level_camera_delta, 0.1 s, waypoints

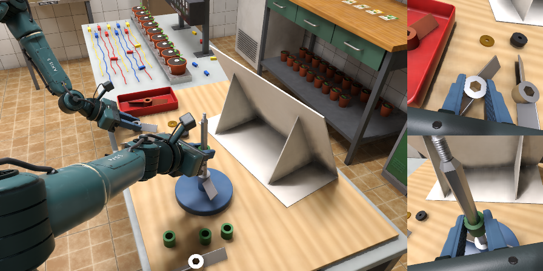R 3 495 550, 54 50 67, 78 0 -63, 25. L -216 625 823, 78 57 26, 31 0 -95, 29. Camera 656, 0 63 77, 100 0 0

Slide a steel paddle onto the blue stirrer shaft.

R499525500500500499475 L501500500500500500471
